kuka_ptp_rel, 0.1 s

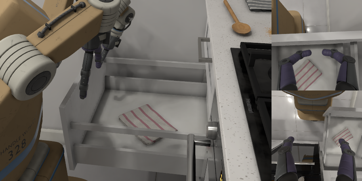R joints 164 -17 -115 47 55 115 -153, 327 44 834, -12 0 -99, 0 100 0, 126, tips 0 -74 146, 0 74 147. L joints 15 144 2 123 -76 56 32, 237 448 650, -41 0 -91, 0 100 0, 26, tips 0 22 130, 0 -21 131. Torso joints 58. Camera 543 -623 1245, -13 83 -55, 99 15 0

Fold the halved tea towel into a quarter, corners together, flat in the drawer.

L: PTP_REL {A1 0.03, A2 -0.07, A3 -0.02, A4 0.05, A5 -0.03, A6 -0.06, A7 0.02}
L: GRIP(26.5)
